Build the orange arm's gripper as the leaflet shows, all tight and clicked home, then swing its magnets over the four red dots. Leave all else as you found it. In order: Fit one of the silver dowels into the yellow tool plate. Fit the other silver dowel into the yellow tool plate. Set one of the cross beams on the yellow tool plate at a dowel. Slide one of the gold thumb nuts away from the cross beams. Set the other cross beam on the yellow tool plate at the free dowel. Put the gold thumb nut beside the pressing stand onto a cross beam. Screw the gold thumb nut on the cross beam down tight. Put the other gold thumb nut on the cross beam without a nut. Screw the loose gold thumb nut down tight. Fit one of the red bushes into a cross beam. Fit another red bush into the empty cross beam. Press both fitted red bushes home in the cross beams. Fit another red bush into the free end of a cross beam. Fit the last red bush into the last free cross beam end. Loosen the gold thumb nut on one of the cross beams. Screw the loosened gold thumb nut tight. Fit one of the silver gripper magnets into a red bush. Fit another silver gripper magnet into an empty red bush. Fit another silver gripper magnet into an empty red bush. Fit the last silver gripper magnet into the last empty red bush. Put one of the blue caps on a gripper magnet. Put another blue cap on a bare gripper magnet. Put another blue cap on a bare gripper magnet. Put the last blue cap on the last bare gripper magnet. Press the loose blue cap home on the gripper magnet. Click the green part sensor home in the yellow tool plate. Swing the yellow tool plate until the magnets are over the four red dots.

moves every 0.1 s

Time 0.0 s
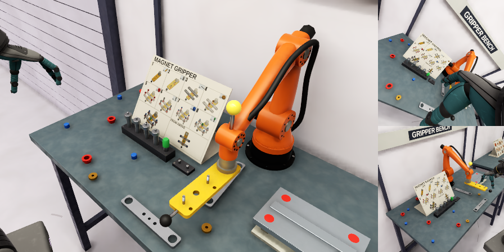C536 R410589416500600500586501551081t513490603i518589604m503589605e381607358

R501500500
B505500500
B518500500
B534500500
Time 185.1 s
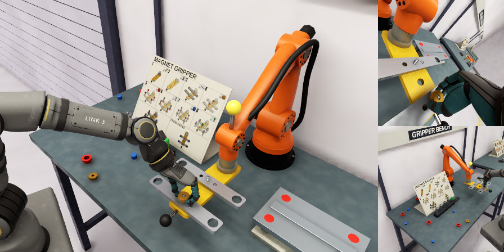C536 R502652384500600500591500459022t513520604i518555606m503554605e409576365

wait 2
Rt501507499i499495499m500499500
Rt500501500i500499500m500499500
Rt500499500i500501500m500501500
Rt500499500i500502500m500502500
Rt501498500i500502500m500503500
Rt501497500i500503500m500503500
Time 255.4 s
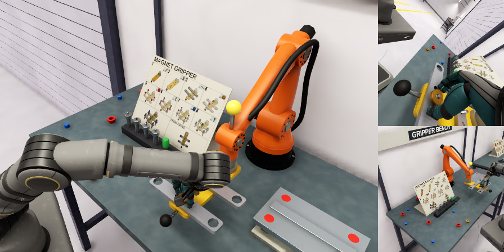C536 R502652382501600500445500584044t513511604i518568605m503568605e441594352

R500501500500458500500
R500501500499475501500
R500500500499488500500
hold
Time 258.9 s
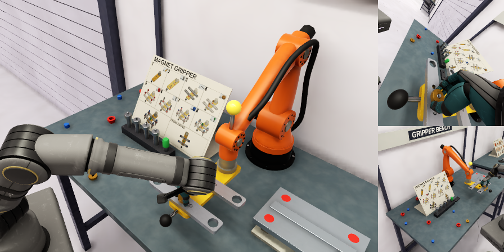C536 R502653382500600500488500599021t512522604i517557605m503555605e435588352

R500499500500535500500
R500499501500534500500
R500500501500529500500
R500500500500523500500
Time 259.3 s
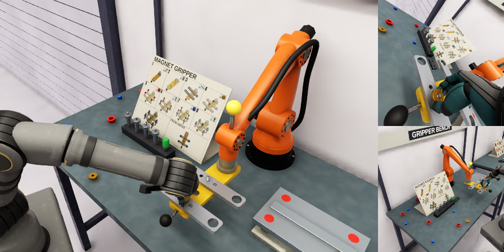C536 R502653382500600500522500598021t512522604i517557605m503554605e426582354

R500500500500514500500
hold
hold
hold
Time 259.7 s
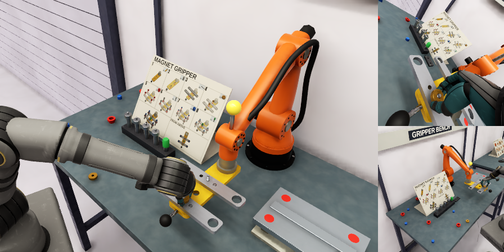C536 R502653383500600500534500594021t512523604i517557605m503555605e423581355

R500500501500505500500
R500500501500511500500
R500499501500520500500
R501499501500526500500
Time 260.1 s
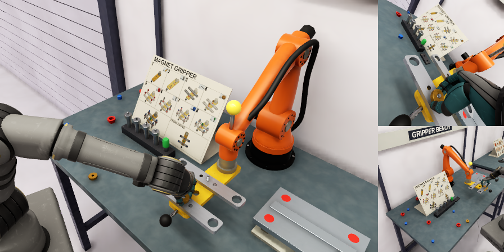C536 R502653383500600500543500590021t512522604i517557605m503554605e421580356

R501499501500530500500
R501499501500531500500
R501499501500532500500t506521493i500487496
R501499501500531500500
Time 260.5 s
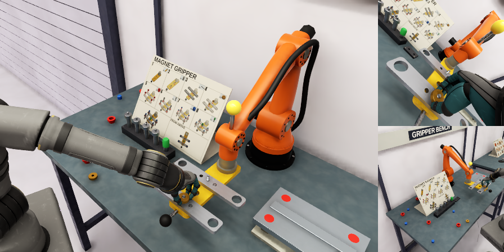C536 R502653383499600500574501567020t510522604i518556605m503555605e414577359

R501499501500527500500
R501499501500521499500
R501499501500513499500
Rt511521493
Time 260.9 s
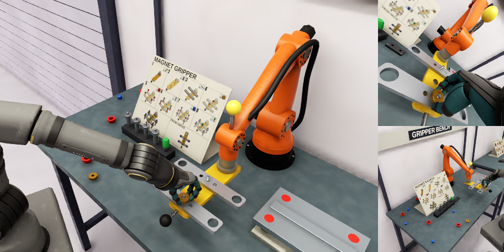C536 R502653383500600500587500549020t508523604i519556605m503555605e409576361

hold
hold
hold
R501499501499506500500t513521493
R501499501499512501500
